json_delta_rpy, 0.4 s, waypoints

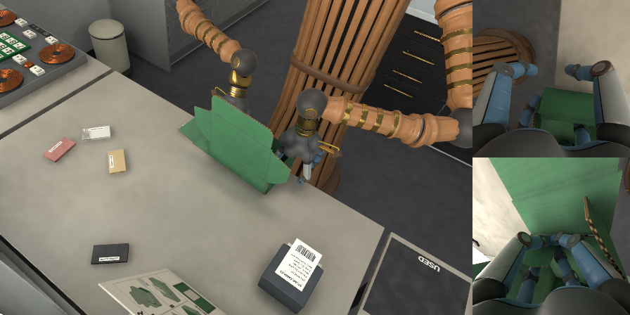R 596 -96 21, 41 11 -90, -40 91 -8, 2, tips 0 -12 177, 9 -2 177, -2 10 178, -12 1 178. L 532 146 26, -5 6 -100, 67 74 1, 82, tips 0 50 179, 50 0 179, 0 -51 179, -50 -2 179. Base. Camera 1225 289 871, -56 -29 -78, -57 82 10

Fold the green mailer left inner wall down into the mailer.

{"right": {"position": {"x": 0.5, "y": -3.9, "z": -10.7}, "rotation": {"roll": -0.6, "pitch": 0.7, "yaw": -0.3}, "grip": 0.00, "thumb": {"thumb_x": 0.0, "thumb_y": 18.1, "thumb_z": -12.5}, "index": {"index_x": -29.5, "index_y": 2.4, "index_z": -21.5}, "middle": {"middle_x": 2.8, "middle_y": -31.3, "middle_z": -22.9}, "ring": {"ring_x": 30.7, "ring_y": -0.9, "ring_z": -22.2}}, "left": {"position": {"x": -1.6, "y": 8.3, "z": -9.8}, "rotation": {"roll": 1.2, "pitch": 2.1, "yaw": 4.3}, "thumb": {"thumb_x": 0.0, "thumb_y": 0.3, "thumb_z": 0.1}, "index": {"index_x": 0.3, "index_y": 0.0, "index_z": 0.1}, "middle": {"middle_x": 0.1, "middle_y": 0.3, "middle_z": -0.1}, "ring": {"ring_x": 15.8, "ring_y": 22.0, "ring_z": -3.9}}, "base": {"forward": 0.1, "left": 0.1, "turn_left": 0.0}}
